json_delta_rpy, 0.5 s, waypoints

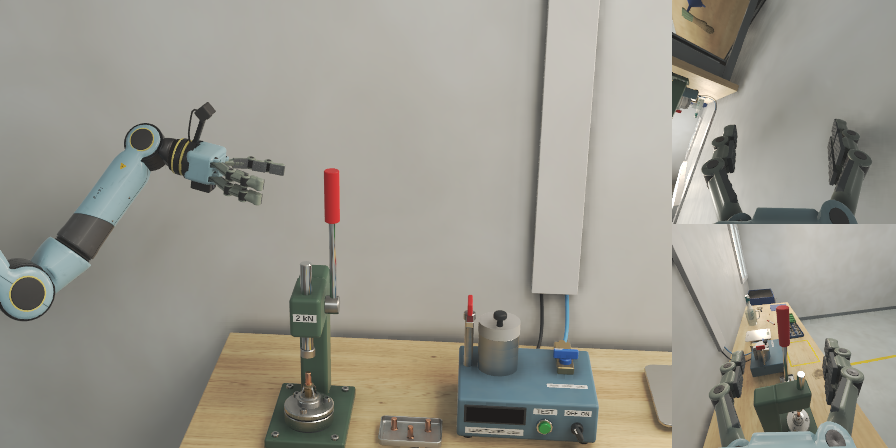R 624 -520 453, 57 -81 -18, -82 -57 -1, 92. L 287 173 160, 82 -21 -54, 11 97 -21, 104. Camera -386 -1980 1084, 57 73 -37, 78 -62 -1

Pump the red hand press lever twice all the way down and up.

{"done": true}
